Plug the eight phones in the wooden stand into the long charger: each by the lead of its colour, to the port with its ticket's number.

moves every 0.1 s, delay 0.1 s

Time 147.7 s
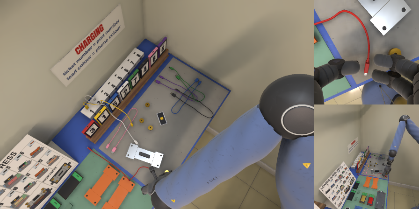C569 R502759251495599512591500541020t500478658i515520660m485520660e562590283

R501511498
R502508498
R502504499e495505501
R501501500e496503500
Re498503501
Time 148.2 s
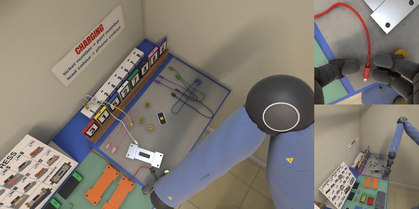C569 R502764251495599512591500541020t500478659i515521660m485520660e559593283

R501499499
hold
Rt500504500i500496500m500495500
Rt500505500i500495500
Rt500505500i500495500m500495500
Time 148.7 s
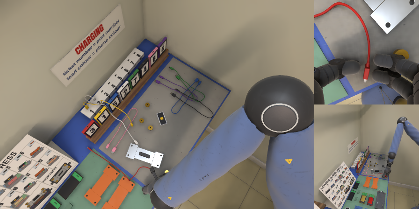C569 R502765251494599512591500541016t500480659i515519660m485518660e559593284

Rt500504500i500495500m500495500
Rt500503500i500495500m500495500
Rt500503500i500495500m500495500
Rt500504500i500495500m500494500
Rt500499500i500494500m500500499
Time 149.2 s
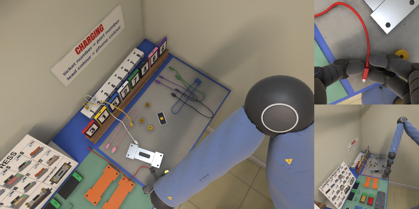C569 R502765251494599512591500541004t500485659i515512661m485512661e559593284

Rt500500499i500499499m500499499
Rt500503498i500497498m500497498
Rt500506497i500497497m500495498
Rm500494498
Ri500496498
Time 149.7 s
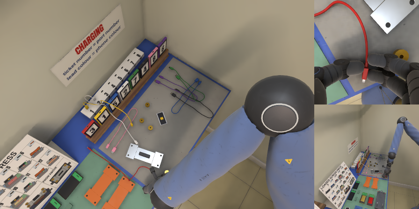C569 R502765251494599512591500541003t500485658i515510660m485511660e559593284

hold
hold
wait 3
R501498499
R501495499
R501492499
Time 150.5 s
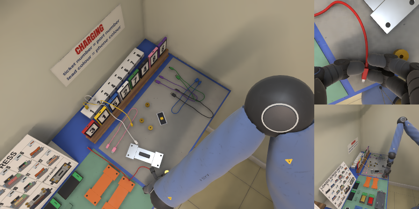C569 R502764251494599512591500541002t500485659i515510660m485510661e559593283

R501490499
R501490499
R501487499
R501485499
R501489499
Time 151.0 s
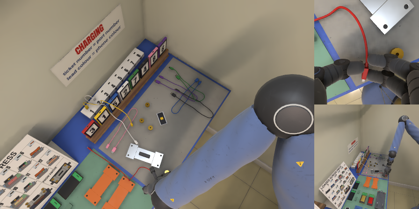C569 R502758251494599512591500541002t500485659i515510660m485510661e563588282

R501495499
hold
hold
hold
hold
hold
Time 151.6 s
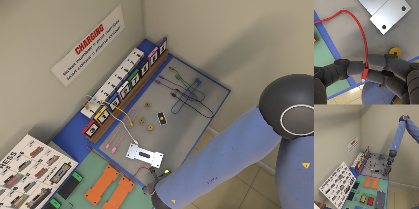C569 R502758251494599512591500541002t500485659i515510660m485510661e564588281

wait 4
R500493500500499500500
R499487500499498499500t500506497i500495497m500495497
R497477501497496498500m500494497
R494468502496494497500
R491459502495492497500e524480490
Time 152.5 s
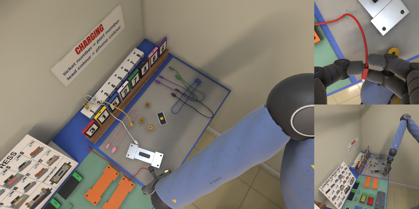C569 R501751252496600509589500545002t500485658i515510660m485510661e570582279

R489454503494491497500e528489498
R485451505495491497500e528498505
R481449507496491498500e520498503
R475448508498491498500e512501504
R471446508499491499500e503496497
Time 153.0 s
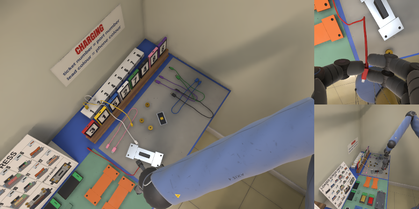C569 R493726255499600500581500559002t500485658i515510660m485510661e583577278

R469446509500491499500e498499499
R469445509501491500500e493497496
R468446510501491500500e489501498
R468448511501492500500e484497493
R464452514501493501500e479500495
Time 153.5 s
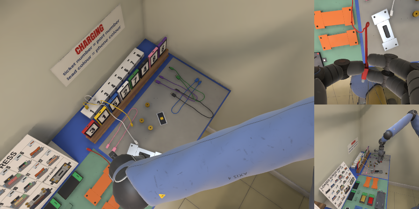C569 R476697260500600500569500572002t500485658i515510660m485510661e581575275

R461455516502495501500e474498492
R458459519502496502500e470492483
R455460521503497503500
R454461523503497503500
R454462523503497504500e464493476
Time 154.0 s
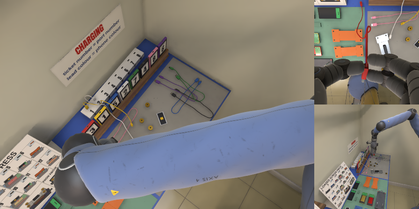C569 R453674271497600502563500578002t500485659i515510660m485510661e566569264

R455464523503498504500e463503486
R457466524503498504500e461506485
R457471524503498503500e458505479
R458477523503499503500e456506476
R459483523503499503500
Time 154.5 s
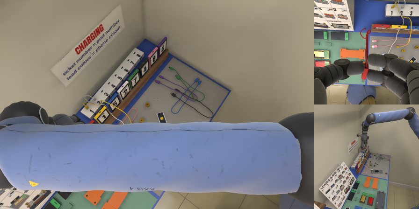C569 R428657284492599506560501580002t500485659i515510660m485510661e545569252

R462489525503500503500
R463492526503500503500
R464494525502500503500
R468495522
R474495519502500502500
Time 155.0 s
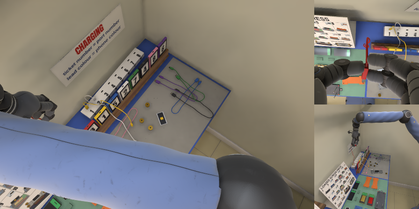C569 R407652297488599508559500581002t500485659i515510660m485510661e522577240

R481496514
R489497508502501502500
R497497504
R501498501
hold
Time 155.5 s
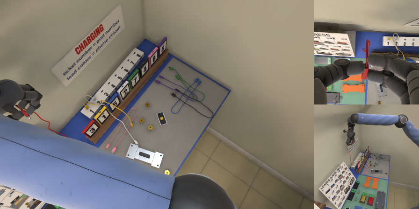C569 R399651303487599510559500580002t500485659i515510660m485510661e515582238

hold
hold
hold
R503498498
hold
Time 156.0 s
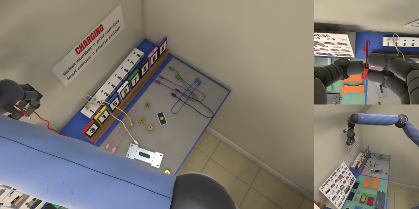C569 R399651303486599510559500580002t500485659i515510660m485510661e515582238

hold
hold
hold
hold
hold
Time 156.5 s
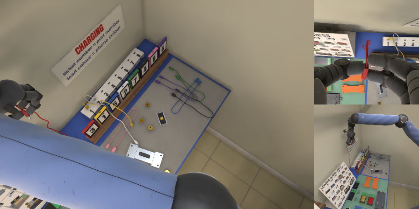C569 R399651302486599510559500580002t500485659i515510660m485510661e515582238

R502498499
hold
hold
R502500498
R503503498
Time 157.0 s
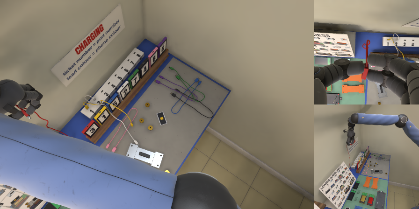C569 R399651303486598510559500580002t500485659i515510660m485510661e515582238

R505506497
R508509496
R514509492499500499500e507503513
R521509488e513499515
R529508483498500498500e521494516
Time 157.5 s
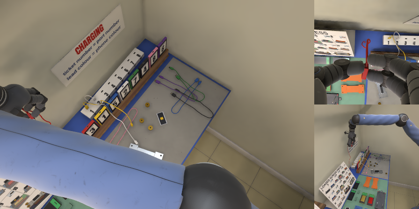C569 R403656300487599510560500580002t500485659i515510660m485510661e522579244

R536507480497500497500e524492516
R539507478497500496500e526492517
R541510477497500496500
R543515476497500496500
R544520476497500496500
